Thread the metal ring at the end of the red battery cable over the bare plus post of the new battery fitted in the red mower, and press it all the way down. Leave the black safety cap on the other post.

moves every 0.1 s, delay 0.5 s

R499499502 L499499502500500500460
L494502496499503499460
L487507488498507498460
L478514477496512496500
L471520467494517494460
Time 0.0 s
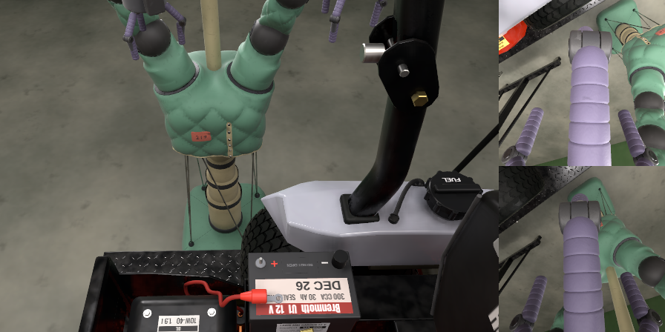C550 R451625435500600500400500497102e408593506 L545612432500600500400500497102e542594509

L467524459493521493460
L465526455493523493474
L466526452492523492500
L467527450492523492500
L469526449492523492500
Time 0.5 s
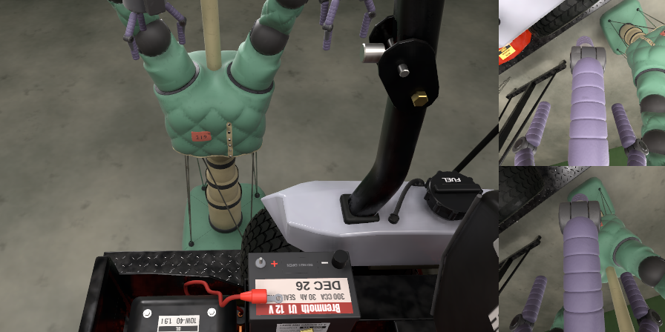C550 R451625435500600500400500497102e408593506 L540616426503600497400504508066e540594506

L470526448492523493500
L472525447492524493500
R500498501 L473526446492524493500
L475526446492524493500
L476526445491523492500
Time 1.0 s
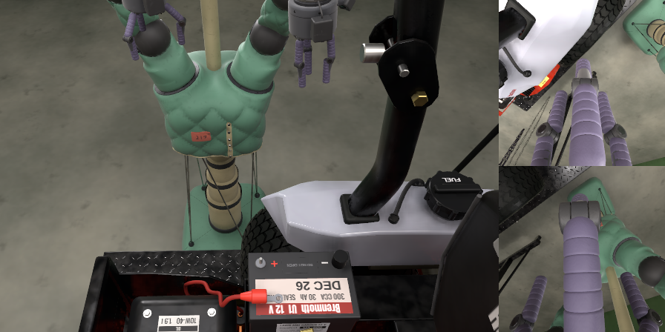C550 R450625435500600500400500497102e408593507 L527627406511598485409516537040e534596497

L477526445491523492500
L479526444491523492500
L481527444492523493500
L482528444492523493500
L484529444492524493500
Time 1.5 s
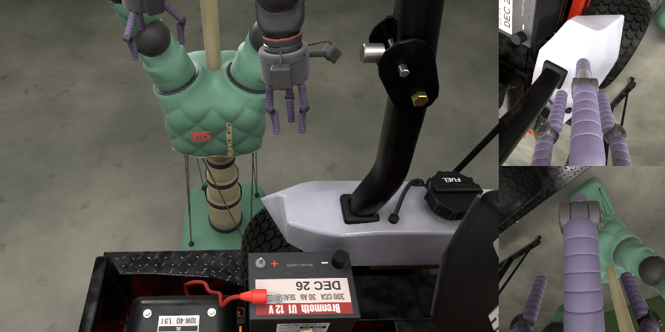C550 R450625435500600500400500497102e408593506 L517638385514595472427529562040e528601485

L486530444491524492500
R500499502 L488531444491524492500
L490532445491523493500
L494533448492522493500
L496533453492521494500
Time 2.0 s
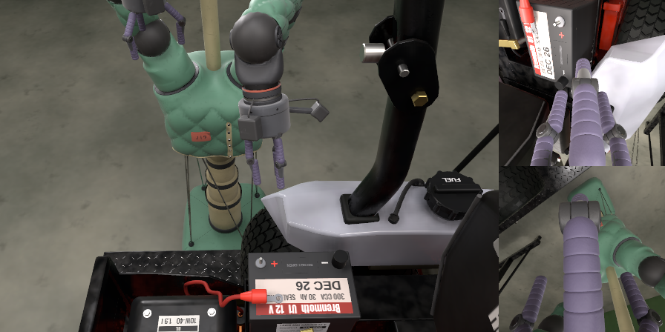C550 R450625435500600500400500497102e408592507 L509649362512590458453542578040e521610472

L499530461493518494500
L501525470494514495500
L502516481495510497500
L503508491
hold
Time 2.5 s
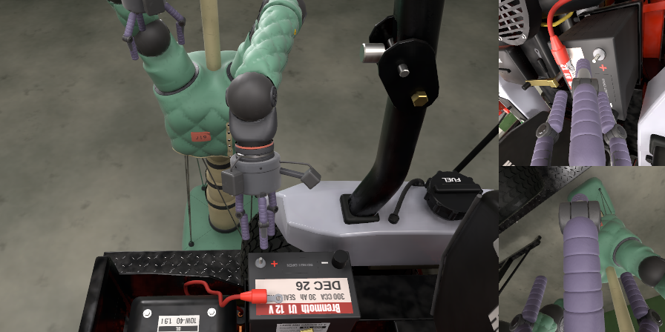C550 R450625435500600500400500497102e408592507 L505663340506585447484553583040e517623458

hold
hold
L500499501
hold
hold
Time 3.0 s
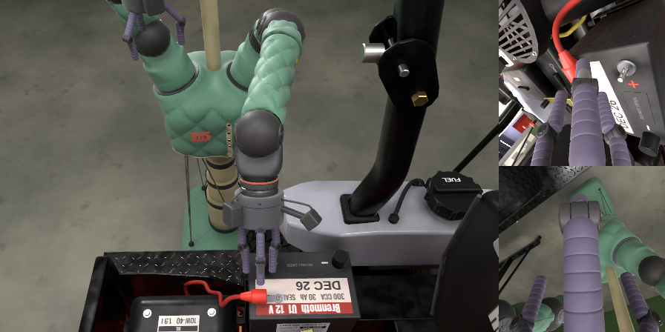C550 R450625435500600500400500497102e408592507 L505670332501581442498558581040e518629454

hold
hold
hold
L500497504
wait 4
L500501498
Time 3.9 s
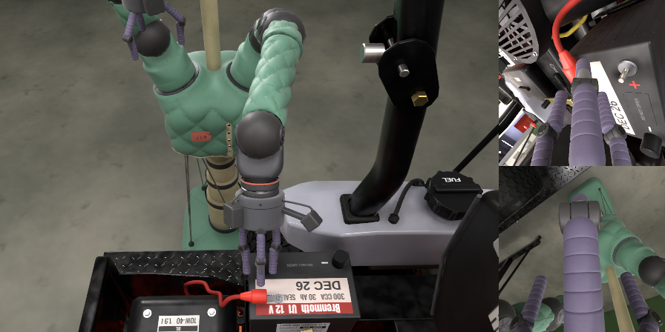C550 R450625435500600500400500497102e408592507 L505670332501581442498558581040e518629454

L499504494
L499508490500501499500
L498512488
L499511489
L500511491
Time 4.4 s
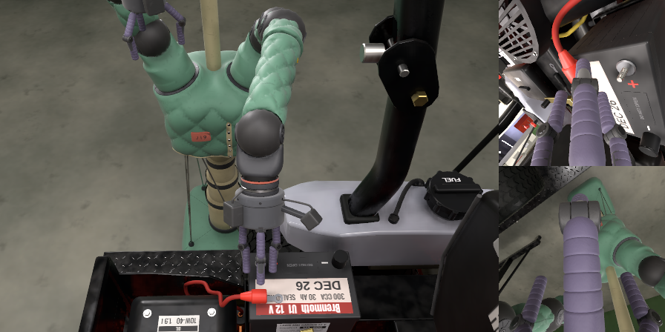C550 R450625435500600500400500497102e408592507 L505670332501581442498558581040e518629454

L501508495
L501505497499500500460
L500503499
hold
hold
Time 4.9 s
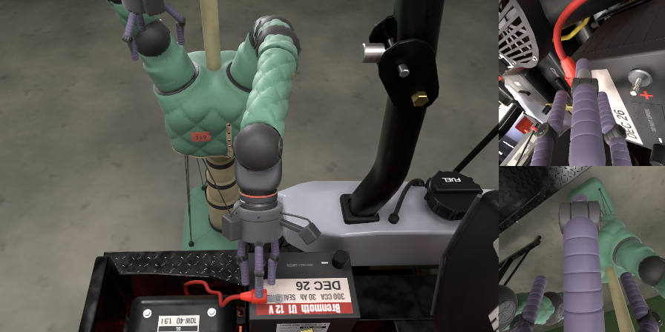C550 R450625435500600500400500497102e408592507 L505674327501581442499558581040e515635450

hold
hold
hold
hold
L499496504
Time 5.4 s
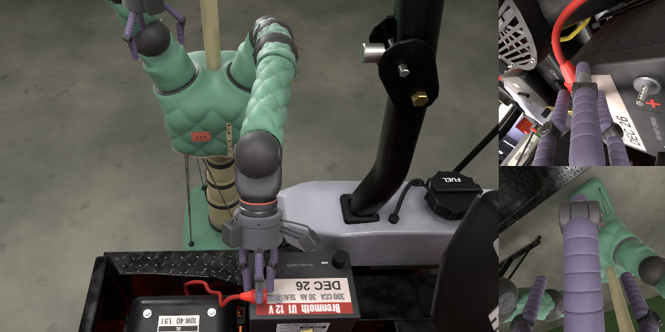C550 R450625435500600500400500497102e408592507 L505676326501581441499559581031e514639448

L497490508
L494482516
L491475523
L489478531
L486484534
L486492534
L488497530
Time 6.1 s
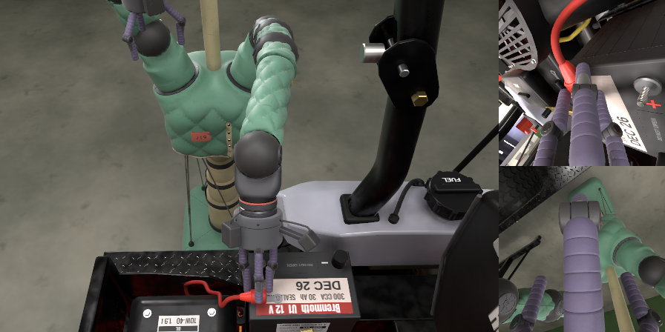C550 R450625435500600500400500497102e408593507 L504676326501581441499559581030e514638448

L490500524
L493500518
L496499512
hold
hold
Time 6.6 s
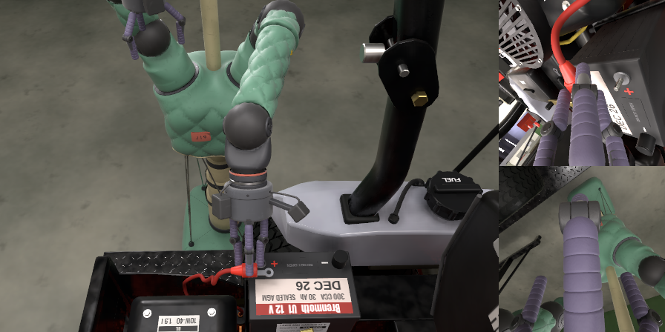C550 R450625436500600500400500497102e408592507 L499669337502581441499559581030e518621460

hold
hold
L500499502
L500500502
L500502502
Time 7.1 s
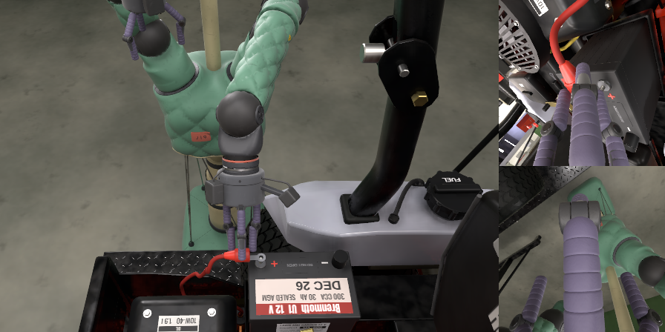C550 R450625435500600500400500497102e408592507 L497669343502581441499559581030e519618464

L500503502
L500504502
L500504502
L500505502
L500505502
L500506502
L501506502
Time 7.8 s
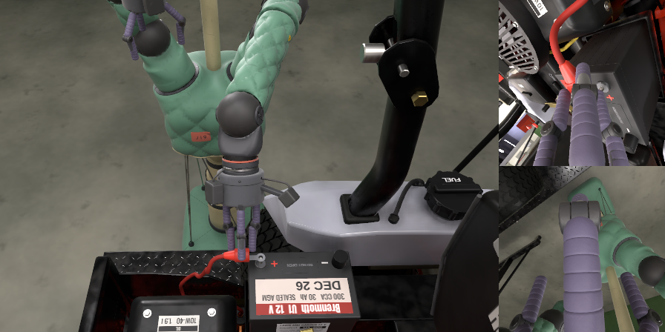C550 R450625435500600500400500497102e408592507 L497670343502581441499559581030e519618464

L501506502
L501505502
L500505502
L500506502
L500507502
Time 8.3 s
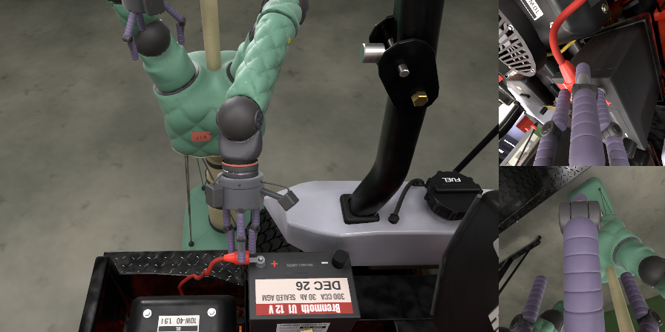C550 R450625435500600500400500497102e408592507 L497673343502581441499559581030e519618464

L500498502500500500500
L500498502501500500500
hold
hold
hold
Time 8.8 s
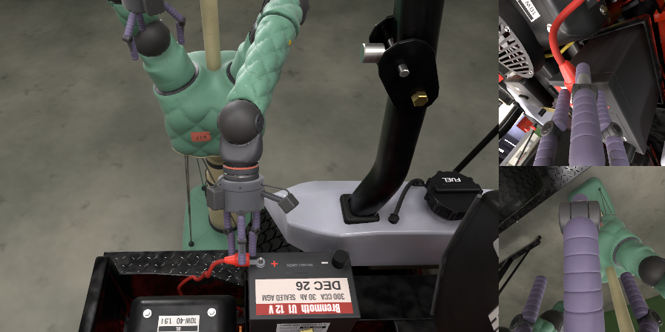C550 R450625435500600500400500497102e408592507 L497674343501580441499559580030e520618464

hold
L500498502501500500514
L500498503501500500510
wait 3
L500498502
L500498502
L500494505
L500488509
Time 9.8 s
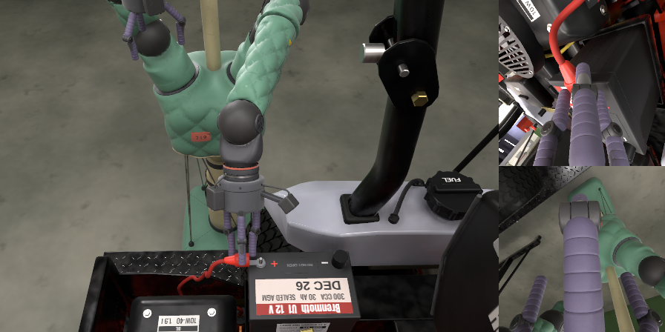C550 R450625435500600500400500497102e408592507 L497674343501581441499559581030e520618464

L500477516
L500468522
L500460526
L499458527
L500462524
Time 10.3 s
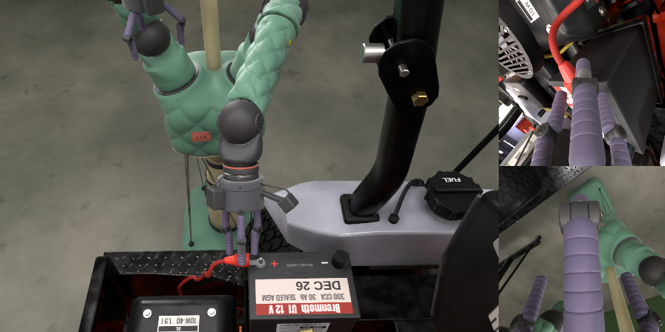C550 R450625435500600500400500497102e408592507 L497674343501581441499559581040e519618464

L500470519
L500480512
hold
hold
hold
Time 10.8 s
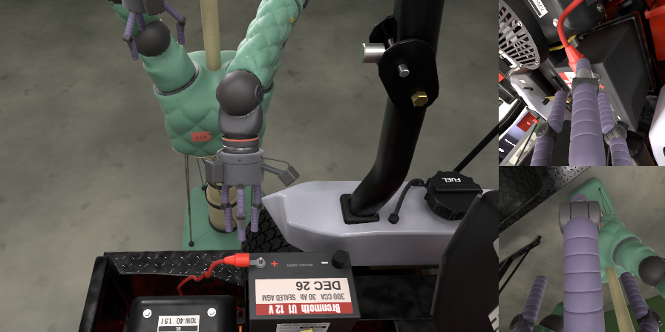C550 R450625435500600500400500497102e408592507 L497661352501581441499559581040e522610473

L500498502
hold
hold
hold
hold
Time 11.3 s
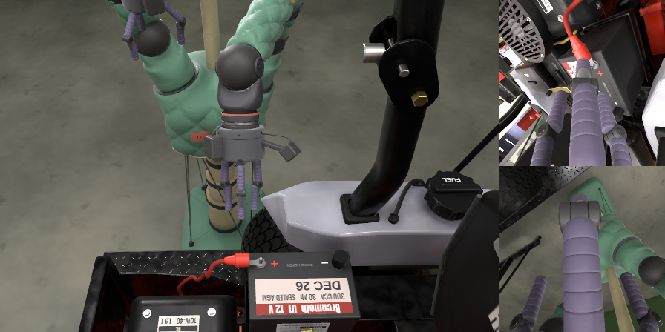C550 R450625435500600500400500497102e408593506 L497655355501581441499559581040e522608475

hold
hold
hold
hold
hold
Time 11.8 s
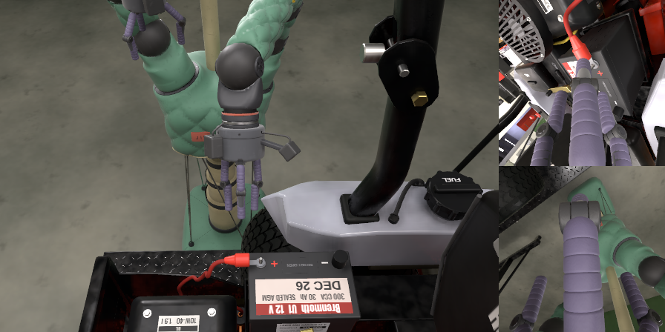C550 R450625435500600500400500497102e408592507 L497655355501581441499559581040e522608475

hold
hold
hold
hold
hold
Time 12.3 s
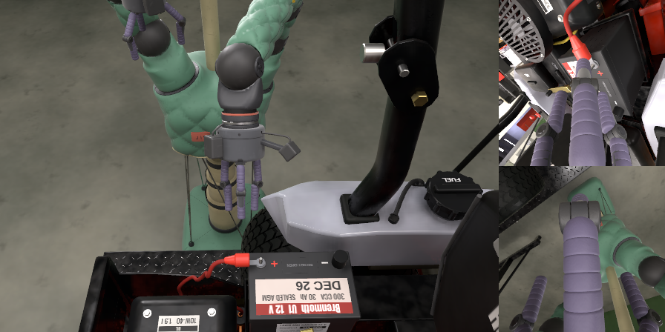C550 R450625435500600500400500497102e408592507 L497655355501581441499559581040e522608475

done
